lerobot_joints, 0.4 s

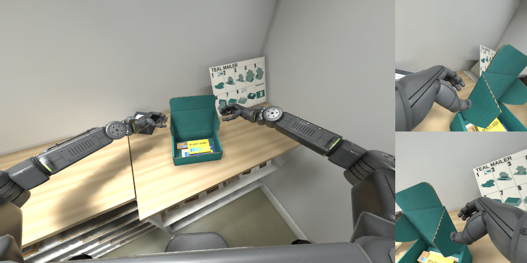R joints 58 56 -69 91 128 -23 8, 591 -147 1038, -3 89 -46, 99 8 9, 36, tips 13 16 104, 18 64 105, 3 65 105, -11 65 102, -23 67 92. L joints 55 56 -71 98 105 -14 34, 578 124 1022, 3 -90 -44, -100 -1 -5, 29, tips 12 -18 104, 18 -60 105, 3 -59 105, -11 -60 102, -23 -61 92. Torso joints 776. Base. Head -3 48. Camera 133 -4 1445, 67 -3 -74, -5 -100 0
{"right_j1.pos": 57.5, "right_j2.pos": 55.9, "right_j3.pos": -68.8, "right_j4.pos": 91.0, "right_j5.pos": 128.4, "right_j6.pos": -23.0, "right_j7.pos": 8.0, "right_grip.pos": 45, "right_thumb_x.pos": 12.8, "right_thumb_y.pos": 15.7, "right_thumb_z.pos": 104.2, "right_index_x.pos": 17.6, "right_index_y.pos": 63.9, "right_index_z.pos": 105.3, "right_middle_x.pos": 3.4, "right_middle_y.pos": 64.8, "right_middle_z.pos": 105.1, "right_ring_x.pos": -10.7, "right_ring_y.pos": 64.8, "right_ring_z.pos": 102.2, "right_little_x.pos": -23.1, "right_little_y.pos": 66.8, "right_little_z.pos": 92.1, "left_j1.pos": 55.5, "left_j2.pos": 56.1, "left_j3.pos": -71.2, "left_j4.pos": 98.0, "left_j5.pos": 105.2, "left_j6.pos": -13.7, "left_j7.pos": 33.8, "left_grip.pos": 36, "left_thumb_x.pos": 12.5, "left_thumb_y.pos": -17.9, "left_thumb_z.pos": 104.4, "left_index_x.pos": 17.9, "left_index_y.pos": -59.9, "left_index_z.pos": 105.2, "left_middle_x.pos": 3.5, "left_middle_y.pos": -59.2, "left_middle_z.pos": 105.2, "left_ring_x.pos": -10.7, "left_ring_y.pos": -59.5, "left_ring_z.pos": 102.2, "left_little_x.pos": -22.9, "left_little_y.pos": -61.2, "left_little_z.pos": 91.7, "t1.pos": 776.4, "forward.pos": 0.0, "left.pos": 0.0, "turn_left.pos": 0.0, "pan.pos": -3.0, "tilt.pos": 48.0}

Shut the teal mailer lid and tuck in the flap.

{"right_j1.pos": 73.7, "right_j2.pos": 64.1, "right_j3.pos": -84.6, "right_j4.pos": 103.6, "right_j5.pos": 102.9, "right_j6.pos": -12.3, "right_j7.pos": 27.2, "right_grip.pos": 46, "right_thumb_x.pos": 12.1, "right_thumb_y.pos": 14.9, "right_thumb_z.pos": 104.4, "right_index_x.pos": 17.6, "right_index_y.pos": 63.5, "right_index_z.pos": 105.3, "right_middle_x.pos": 3.4, "right_middle_y.pos": 64.6, "right_middle_z.pos": 105.1, "right_ring_x.pos": -10.7, "right_ring_y.pos": 64.7, "right_ring_z.pos": 102.2, "right_little_x.pos": -23.2, "right_little_y.pos": 66.4, "right_little_z.pos": 92.1, "left_j1.pos": 51.8, "left_j2.pos": 50.8, "left_j3.pos": -60.1, "left_j4.pos": 89.1, "left_j5.pos": 114.1, "left_j6.pos": -29.2, "left_j7.pos": 7.0, "left_grip.pos": 21, "left_thumb_x.pos": 12.5, "left_thumb_y.pos": -24.1, "left_thumb_z.pos": 104.4, "left_index_x.pos": 17.9, "left_index_y.pos": -53.5, "left_index_z.pos": 105.2, "left_middle_x.pos": 3.5, "left_middle_y.pos": -51.2, "left_middle_z.pos": 105.2, "left_ring_x.pos": -10.7, "left_ring_y.pos": -51.6, "left_ring_z.pos": 102.2, "left_little_x.pos": -22.9, "left_little_y.pos": -53.3, "left_little_z.pos": 91.7, "t1.pos": 776.4, "forward.pos": 0.0, "left.pos": 0.2, "turn_left.pos": 0.0, "pan.pos": -3.1, "tilt.pos": 48.0}
